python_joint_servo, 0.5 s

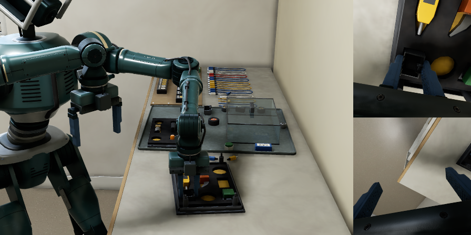R joints 111 22 -92 87 -71 97 -114, 465 -64 269, 0 0 -100, 0 100 0, 110. L joints 86 33 -100 78 89 -78 7, 538 186 36, 0 0 -100, 63 78 0, 32. Torso joints 356. Base. Camera 1443 -708 772, -68 63 -37, 68 73 0
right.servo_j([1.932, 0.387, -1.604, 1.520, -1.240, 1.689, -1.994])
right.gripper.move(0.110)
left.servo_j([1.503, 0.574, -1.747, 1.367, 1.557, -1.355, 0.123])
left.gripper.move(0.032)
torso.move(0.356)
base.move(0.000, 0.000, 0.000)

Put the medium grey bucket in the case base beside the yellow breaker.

left.servo_j([1.502, 0.575, -1.746, 1.369, 1.555, -1.354, 0.124])
left.gripper.move(0.047)
